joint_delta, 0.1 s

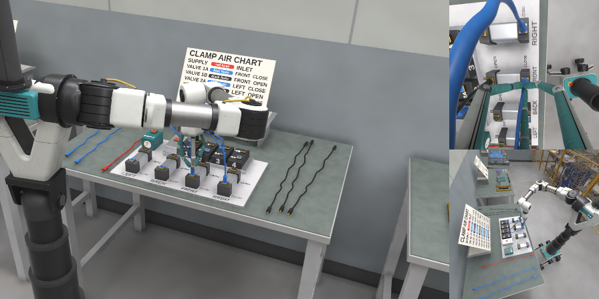R joints 66 73 -77 107 -103 79 77, 446 -343 946, 7 0 -100, -74 67 -5, 4, tips 0 -9 199, 5 3 199, -9 6 199. Torso joints 459. Base. Camera -934 -678 1803, 86 14 -48, 18 -98 5

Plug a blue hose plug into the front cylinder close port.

R497496487492496487499496t500506498i492496497m510493496 B500500500
